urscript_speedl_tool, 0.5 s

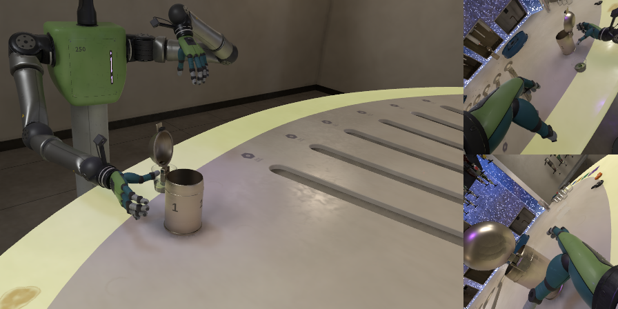R -153 532 941, 100 0 0, 0 0 -100, 96, tips 15 -37 106, 21 129 107, 4 130 108, -13 131 104, -30 123 85. L -126 349 1415, 0 100 0, -57 0 82, 96, tips 15 12 123, 21 -106 124, 4 -106 125, -13 -107 122, -28 -104 102. Camera 643, 3 41 91, 100 -8 0

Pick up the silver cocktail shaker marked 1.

speedl(in_tool([-0.022, -0.001, 0.073, 0.00, 0.00, 0.00]), a=5) # right
rq_move(0) # right
set_thumb([0.000, 0.007, 0.007]) # right
set_index([0.000, -0.004, 0.006]) # right
set_middle([0.000, -0.007, 0.006]) # right
set_ring([0.000, -0.005, 0.005]) # right
set_little([0.003, -0.008, 0.011]) # right
speedl(in_tool([0.000, 0.000, 0.000, 0.00, 0.00, 0.00]), a=5) # left
rq_move(0) # left
set_thumb([0.000, 0.000, 0.000]) # left
set_index([0.000, 0.000, 0.000]) # left
set_middle([0.000, 0.000, 0.000]) # left
set_ring([0.000, 0.000, 0.000]) # left
set_little([0.000, 0.000, 0.000]) # left
